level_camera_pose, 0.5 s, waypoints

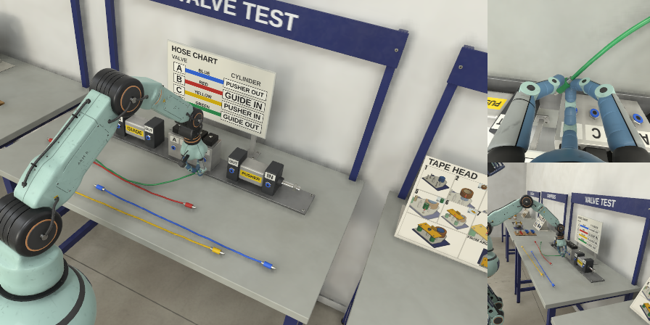R -69 966 1211, 14 98 13, -64 -2 77, 8, tips 0 -16 149, 6 7 146, -7 8 146. Base. Camera 1032, 6 60 80, 99 -11 0
R483741553514598513436498577008t500500500i500500500m500500500 B500500500

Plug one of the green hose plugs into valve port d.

R481741554511598516420499560006t500527485i491482490m509481490
